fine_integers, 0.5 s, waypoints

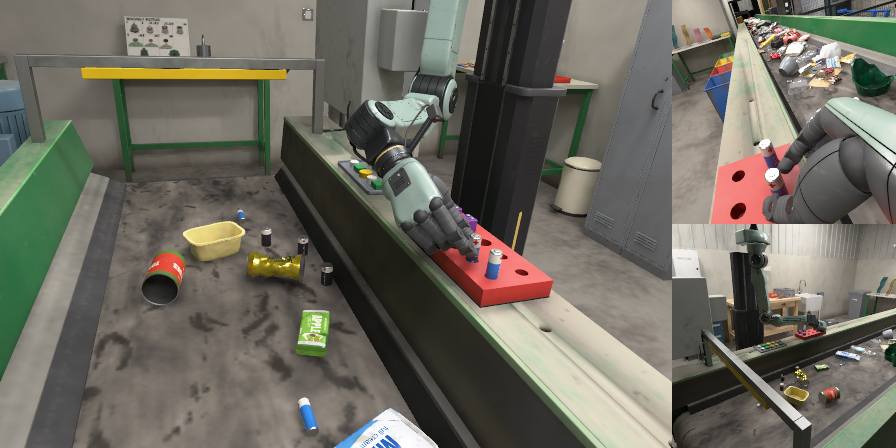R 262 468 259, -65 37 -66, 50 86 -1, 16, tips 20 32 149, 20 81 150, 8 52 81, -14 50 72. Base. Camera 681 1051 590, -30 -86 -41, -95 30 5
26239,46846,25904,-6101,-22246,-2557,1560,1950,3205,14872,2004,8130,14990,837,5218,8097,-1354,5030,7235,0,0,0

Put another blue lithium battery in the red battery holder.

26140,46830,26589,-6102,-22245,-2554,1623,1963,3118,14871,2000,8109,15001,741,5193,8854,-1352,4803,7931,-2,-4,-1
